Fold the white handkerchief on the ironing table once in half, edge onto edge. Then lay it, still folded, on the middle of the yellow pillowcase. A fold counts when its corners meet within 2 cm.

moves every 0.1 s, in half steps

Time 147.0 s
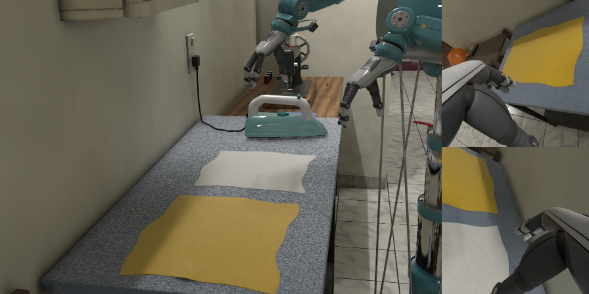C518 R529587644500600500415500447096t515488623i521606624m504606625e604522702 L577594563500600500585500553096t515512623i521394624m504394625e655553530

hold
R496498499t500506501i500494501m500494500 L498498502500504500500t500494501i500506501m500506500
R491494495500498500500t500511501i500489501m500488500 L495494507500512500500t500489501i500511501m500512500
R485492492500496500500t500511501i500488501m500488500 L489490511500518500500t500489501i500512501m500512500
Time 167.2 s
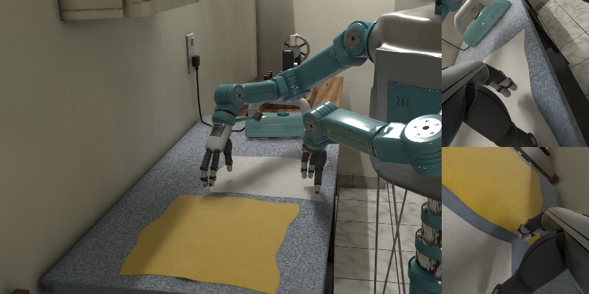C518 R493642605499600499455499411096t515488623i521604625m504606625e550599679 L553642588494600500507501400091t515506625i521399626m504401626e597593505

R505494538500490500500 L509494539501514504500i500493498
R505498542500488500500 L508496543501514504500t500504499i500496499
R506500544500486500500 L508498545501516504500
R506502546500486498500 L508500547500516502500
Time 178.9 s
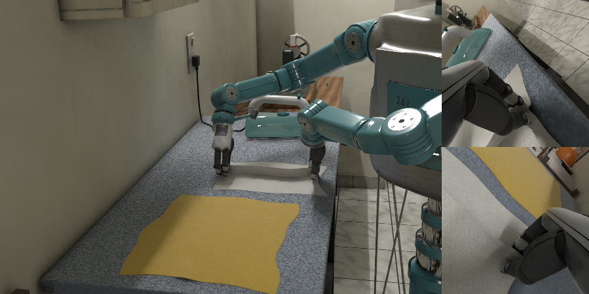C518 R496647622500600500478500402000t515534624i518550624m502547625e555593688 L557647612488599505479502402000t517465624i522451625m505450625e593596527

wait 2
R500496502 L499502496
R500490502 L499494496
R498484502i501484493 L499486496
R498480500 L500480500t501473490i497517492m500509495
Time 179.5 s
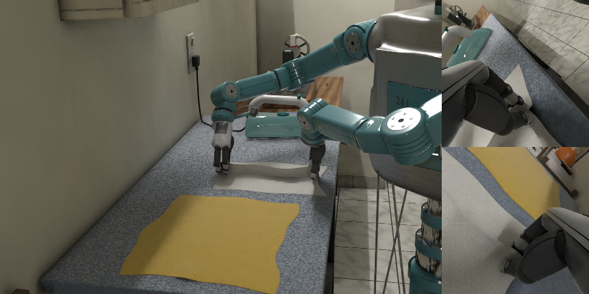C518 R496646623500600500478500402000t515534624i518550624m502547625e555592688 L557646611488599504479502402000t517465624i522451625m505450626e593595526

R500478500 L500478500t500481494i498512495m499507497e491484495
R500476500t503529488 L500476500t500485496i498510496m499505498
R500474500 L500474498m499506497
R502474500 L500472498t500484495
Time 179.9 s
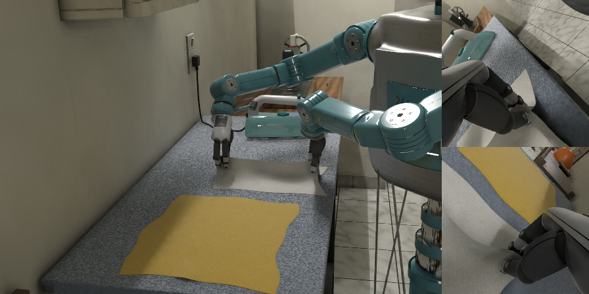C518 R496641623500600500478500402000t515533624i520549625m502547625e555589690 L557641611488599504479502402000t516465625i521450626m504450626e591592525

R500472500 L500472498
R500470500 L500472498
R500468500i499484492 L500470498
R500468502 L500468498
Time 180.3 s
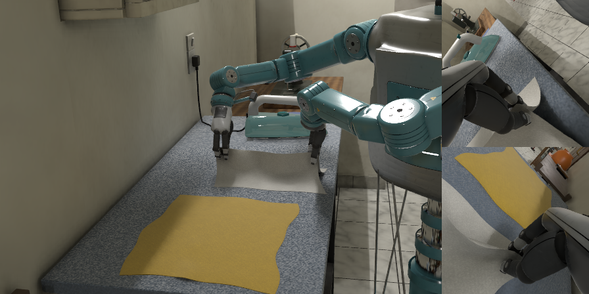C518 R496634623500600500478500402000t515533624i520549625m502547625e554586691 L557634610488599504479502402000t516465625i521450626m504450626e590589524

R500468500 L500468500
R500468500 L500468500
R502470500 L500468500e489470493
R502470502 L500468498e487460490
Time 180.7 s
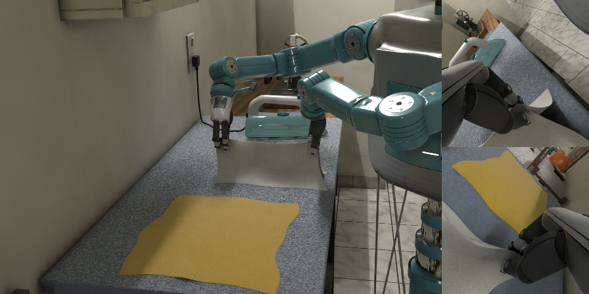C518 R496627623500600500478500402000t515533624i521549625m502547625e553583692 L557627610488599504479502402000t516465625i521450626m504450626e588585523

R500472500 L500470498e489462491
R500472500 L500472498
R500472500 L500474500e493472495
R500474502 L500474500
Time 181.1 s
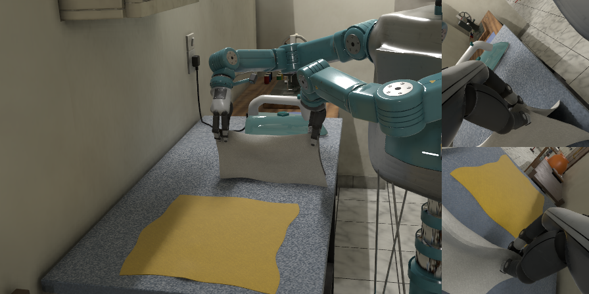C518 R496621623500600500478500402000t515533624i520549625m502547625e553580692 L557621610488599505479502402000t516465625i521450626m504450626e586578522

R498476502 L500476500
R500480502 L500478500e498482498
R500480500 L500482498
R500484500 L500486498e497480496
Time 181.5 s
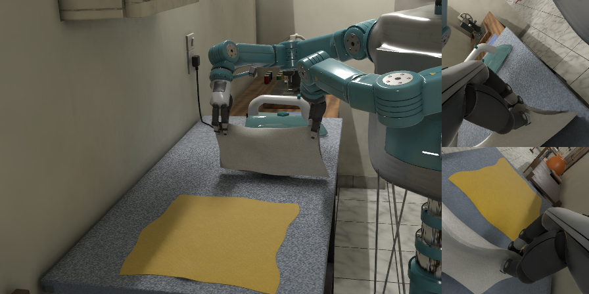C518 R496616623500600500478500402000t515533624i521549625m502547625e552578692 L557616610488599504479502402000t516465625i521450626m504450626e586574521

hold
R500498502
R500500502 L500500500
R500500500
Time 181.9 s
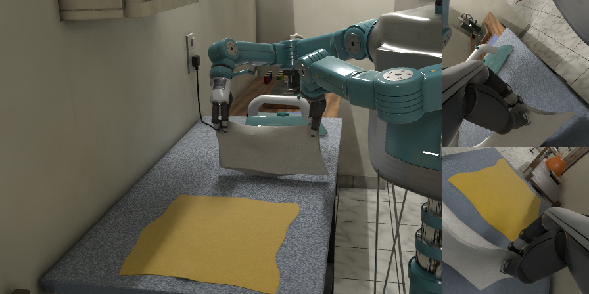C518 R496615623500600500478500402000t515533624i521549625m502547625e552578692 L557615610488599505479502402000t516465625i521450626m504450626e585572521

hold
hold
hold
hold
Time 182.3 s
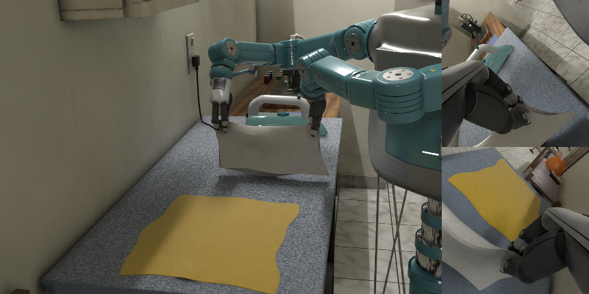C518 R496615623500600500478500402000t515533624i521549625m502547625e552578692 L557615610488599504479502402000t516465625i521450626m504450626e585572521

hold
hold
hold
hold
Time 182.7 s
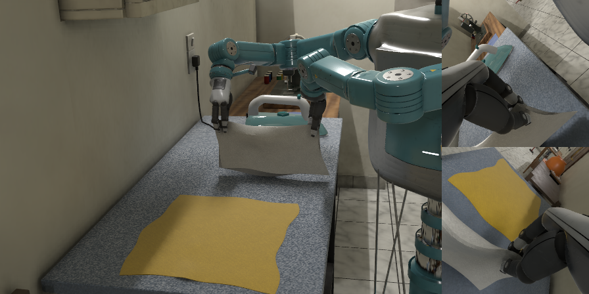C518 R496615623500600500478500402000t515533624i521549625m502547625e552578692 L557615610488599504479502402000t516465625i521450626m504450626e585572521

hold
R499504494 L497502494
R497508490 L496506488
R494508487 L496508484
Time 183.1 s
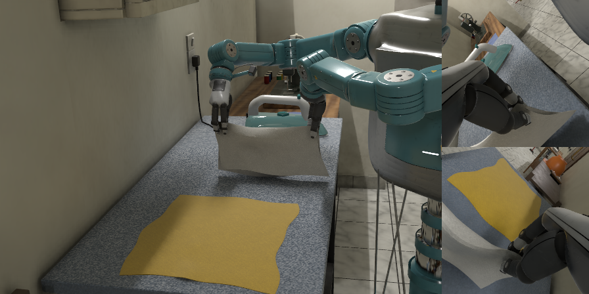C518 R496616622500600500478500402000t515533624i521549625m502547625e552577692 L556616608488599504479502402000t516465625i521450626m504450626e586573520

R494510483e489488495 L496510484
R496514482 L494514483
R495518480 L493518481
R493522479 L495520478
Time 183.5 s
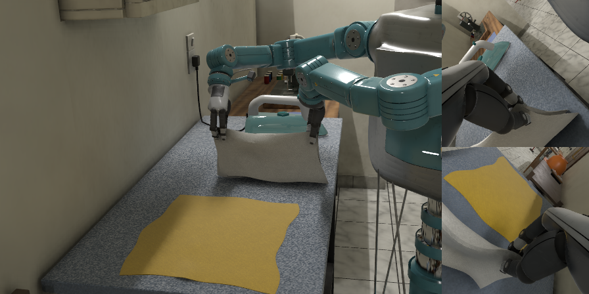C518 R495619618500600500478500403000t515533624i521549625m502547625e549577690 L555619605488599505479502402000t516465625i521450626m504450626e586575517

R493524479 L495522478
R495524478 L495522478
R495524478 L493524479
R495526476 L493526477
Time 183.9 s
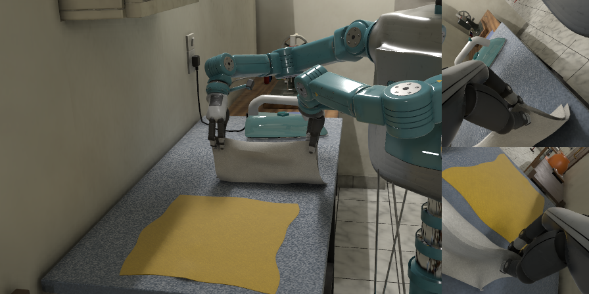C518 R493625613500600500478500402000t516533624i521549625m502547625e547583687 L554624599488599505479502402000t516465625i521450626m504450626e588578514

R495528476 L493526475
R495526474 L495526474
R493526475 L495526476
R493526475 L495528478
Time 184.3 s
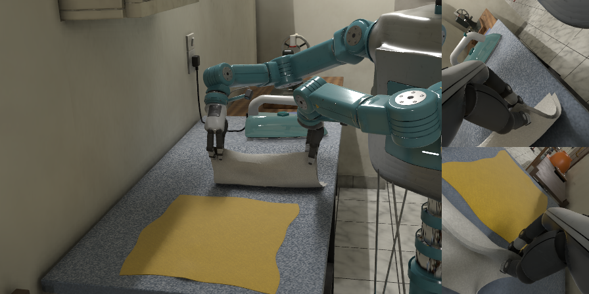C518 R492630608501600500478500402000t516533624i521549625m502547625e545589682 L553630594488599505479502402000t516465625i521450626m504450626e590581511

R495528476 L493528477
R495528476 L493528477
R493528477 L493528477e506508487
R493528479 L493528475
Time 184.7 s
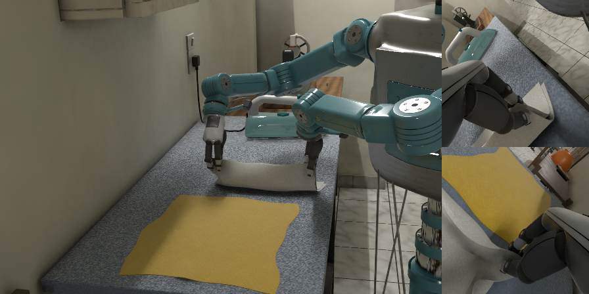C518 R491636603501600500478500402000t516533624i521549625m502547625e544594677 L551636589488599505479502402000t516465625i521450626m504450626e591584508

R495526478 L493526475
R495524476 L493526479
R493524477 L493526479
R493522479 L495526478
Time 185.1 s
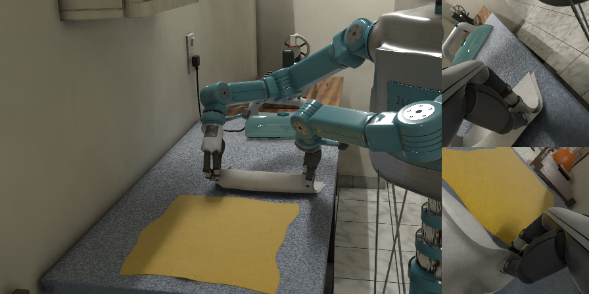C518 R490641598500600500478500402000t515533624i520548624m502548626e543598672 L550641584488599505479502402000t516465625i521450626m504450626e593587506

R494524483 L497526480t501481494i499513495m501507497
R494524483 L496520482t501479493i498515494m501508496
R496522484 L496512484t500484495i498511496m501506497
R498520488 L496508486
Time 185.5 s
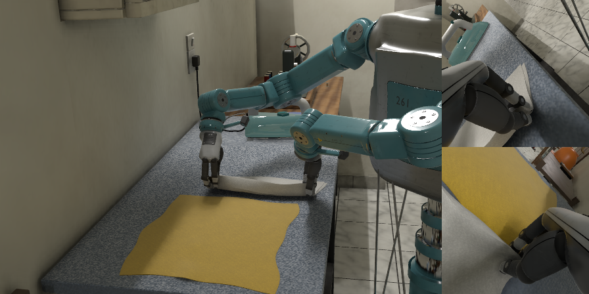C518 R488645594501600500478500402000t515533624i521549625m503546625e542600668 L549645580488599505479502402001t516466625i523452625m505449627e595589504

R497510490 L496506488m500508496
R499504492 Li498510496
hold
hold
hold
